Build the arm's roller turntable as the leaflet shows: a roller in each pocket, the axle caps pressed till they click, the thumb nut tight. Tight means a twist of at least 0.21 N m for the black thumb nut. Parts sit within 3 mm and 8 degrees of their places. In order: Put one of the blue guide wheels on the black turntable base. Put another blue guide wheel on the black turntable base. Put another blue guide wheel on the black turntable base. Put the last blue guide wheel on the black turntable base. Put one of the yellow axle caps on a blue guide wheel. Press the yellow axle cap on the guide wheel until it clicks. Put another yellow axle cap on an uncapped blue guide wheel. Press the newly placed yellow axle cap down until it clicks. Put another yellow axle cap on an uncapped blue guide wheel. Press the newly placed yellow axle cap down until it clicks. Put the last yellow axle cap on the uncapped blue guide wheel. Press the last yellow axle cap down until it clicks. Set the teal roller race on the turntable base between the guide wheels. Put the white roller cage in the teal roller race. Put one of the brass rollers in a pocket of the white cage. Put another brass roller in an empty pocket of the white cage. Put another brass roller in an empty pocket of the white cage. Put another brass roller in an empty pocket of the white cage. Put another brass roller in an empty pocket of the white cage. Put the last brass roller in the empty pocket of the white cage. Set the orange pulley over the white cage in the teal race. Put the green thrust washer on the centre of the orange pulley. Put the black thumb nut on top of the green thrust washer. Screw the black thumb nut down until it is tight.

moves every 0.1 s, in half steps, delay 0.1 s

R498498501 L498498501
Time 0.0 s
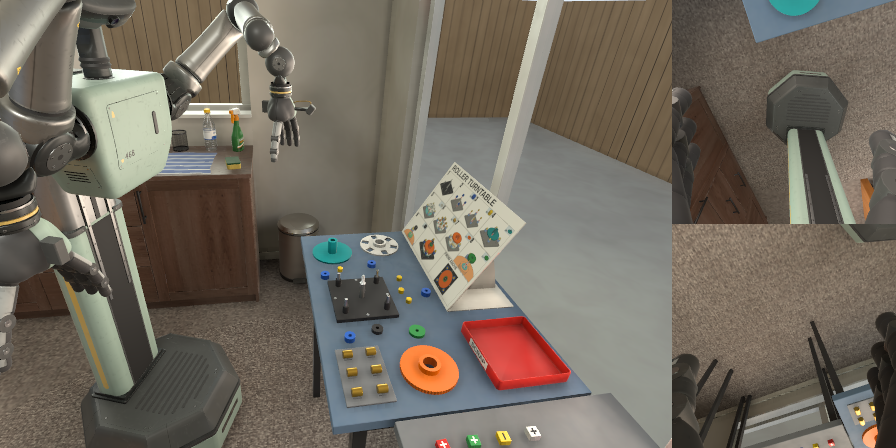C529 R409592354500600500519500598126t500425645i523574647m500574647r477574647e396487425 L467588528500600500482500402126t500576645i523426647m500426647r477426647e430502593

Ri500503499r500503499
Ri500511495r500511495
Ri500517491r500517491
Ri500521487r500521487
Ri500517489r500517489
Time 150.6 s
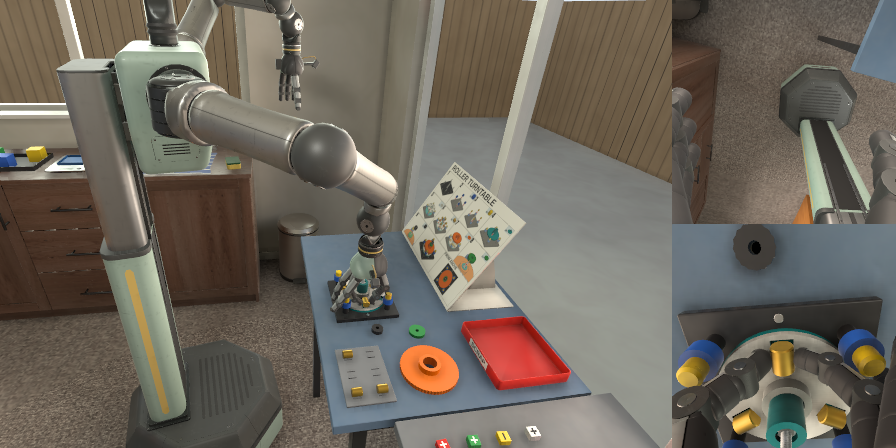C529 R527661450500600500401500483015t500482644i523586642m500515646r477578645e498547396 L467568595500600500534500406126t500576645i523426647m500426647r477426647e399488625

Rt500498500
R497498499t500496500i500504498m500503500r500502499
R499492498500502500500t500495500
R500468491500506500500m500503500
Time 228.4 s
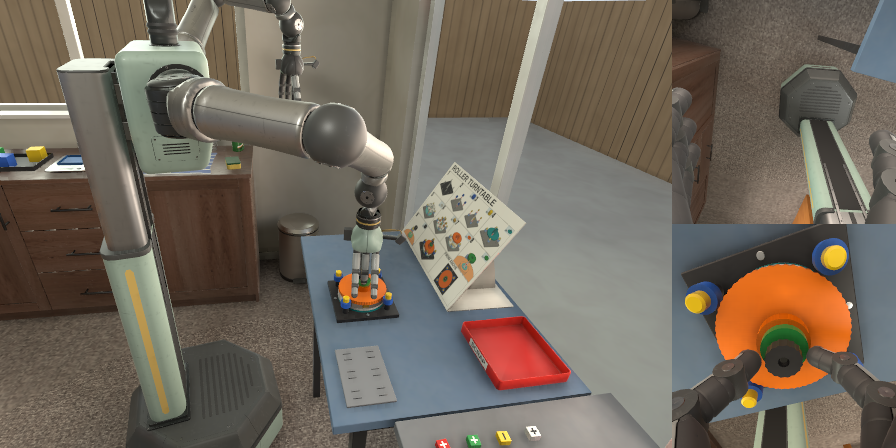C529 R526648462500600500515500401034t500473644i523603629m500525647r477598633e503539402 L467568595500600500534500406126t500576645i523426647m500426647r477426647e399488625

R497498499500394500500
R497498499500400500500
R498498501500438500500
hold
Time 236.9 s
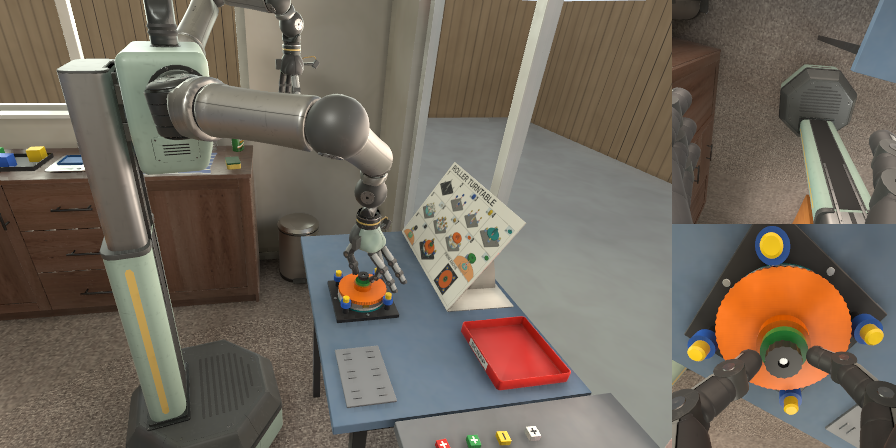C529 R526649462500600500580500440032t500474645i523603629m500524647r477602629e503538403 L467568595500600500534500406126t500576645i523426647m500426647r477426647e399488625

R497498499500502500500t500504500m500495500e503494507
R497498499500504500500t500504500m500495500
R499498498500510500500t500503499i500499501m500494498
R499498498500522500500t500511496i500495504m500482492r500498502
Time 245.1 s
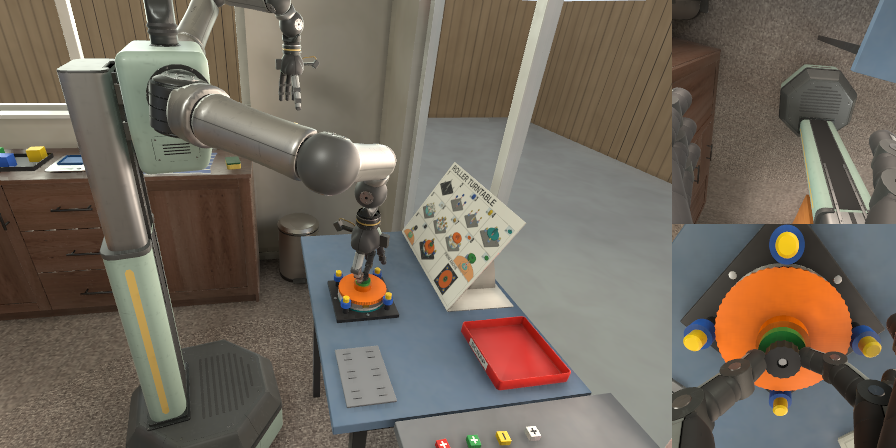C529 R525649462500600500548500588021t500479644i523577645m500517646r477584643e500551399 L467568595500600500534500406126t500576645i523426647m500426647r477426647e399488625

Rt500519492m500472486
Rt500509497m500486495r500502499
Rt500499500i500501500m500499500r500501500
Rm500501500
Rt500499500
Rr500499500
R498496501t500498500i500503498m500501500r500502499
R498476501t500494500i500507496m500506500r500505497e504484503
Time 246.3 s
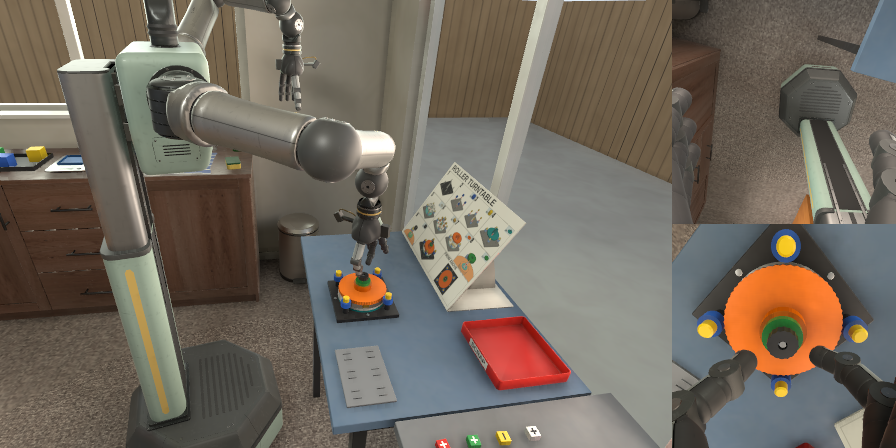C529 R525637462500600500548500588046t500467645i523594636m500531647r477594637e500540398 L467568595500600500534500406126t500576645i523426647m500426647r477426647e399488625

R497452499t500489500i500505496m500510500e500458504
R499472498t500493500i500503498r500504497
Rr500502498
Ri500503497m500502500
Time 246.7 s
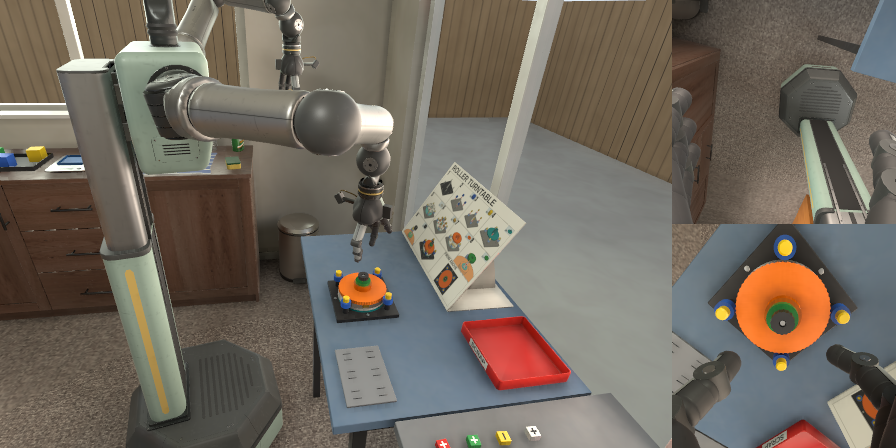C529 R525629462500600500548500588067t500456645i523600632m500541647r477602630e500535398 L467568595500600500534500406126t500576645i523426647m500426647r477426647e399488625

hold
Ri500502498r500503497
hold
hold
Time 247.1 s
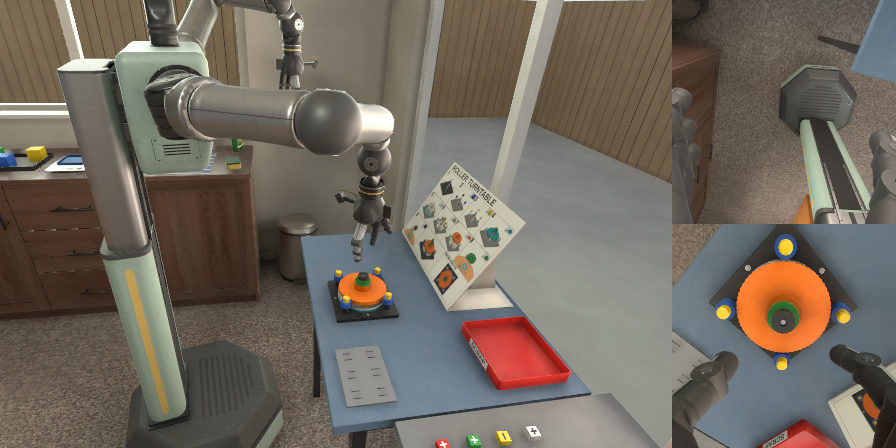C529 R526629462499600500548500588069t500456645i523602630m500542647r477600632e500535398 L467568595500600500534500406126t500576645i523426647m500426647r477426647e399488625

hold
hold
hold
hold
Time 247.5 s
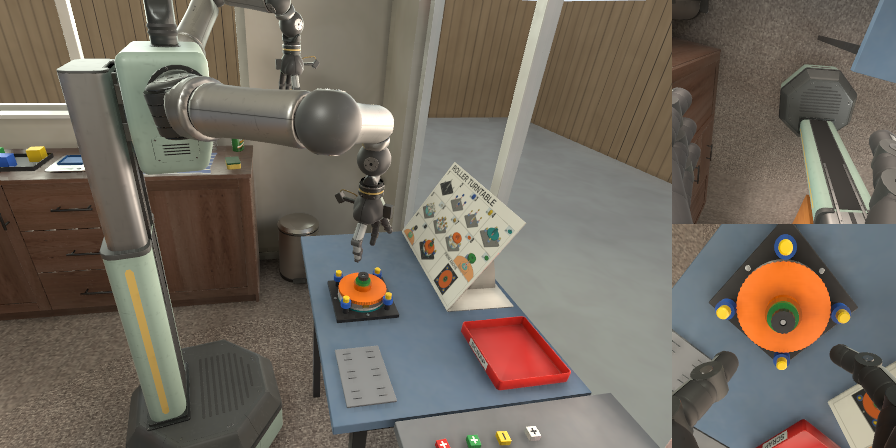C529 R526629462499600500548500588069t500456645i523602629m500542647r477600631e500535398 L467568595500600500534500406126t500576645i523426647m500426647r477426647e399488625

hold
hold
hold
hold
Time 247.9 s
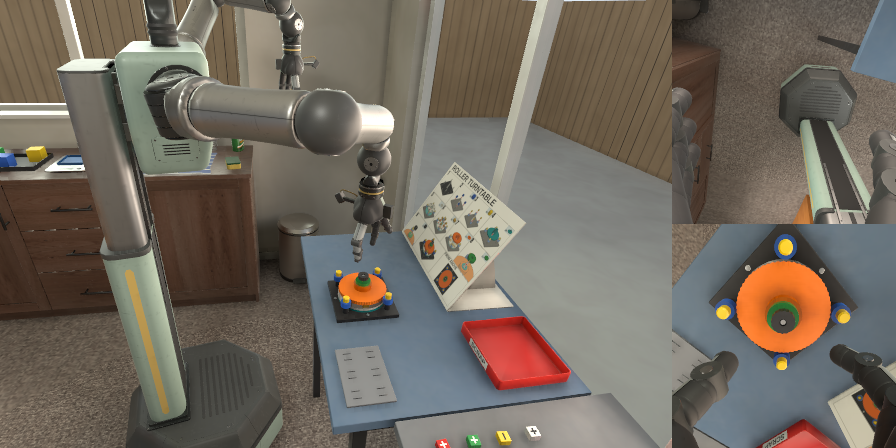C529 R526629462499600500548500588069t500456645i523602629m500542647r477600631e500535398 L467568595500600500534500406126t500576645i523426647m500426647r477426647e399488625

done
